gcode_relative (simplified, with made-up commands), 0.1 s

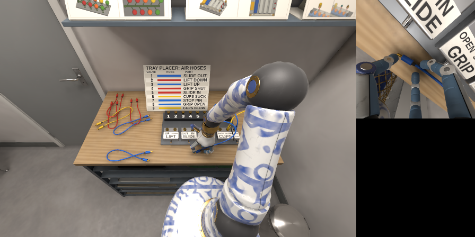R 392 19 31, -2 4 -100, 27 -96 -4, 41, tips 0 -47 147, 16 9 147, -16 9 147. Base. Head 0 50. Camera 17 151 734, 64 0 -77, 0 -100 0

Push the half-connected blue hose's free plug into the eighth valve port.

G91 G1 X2.3 Y1.0 Z-5.1 A-0.5 B-0.5 C2.0 S40.4
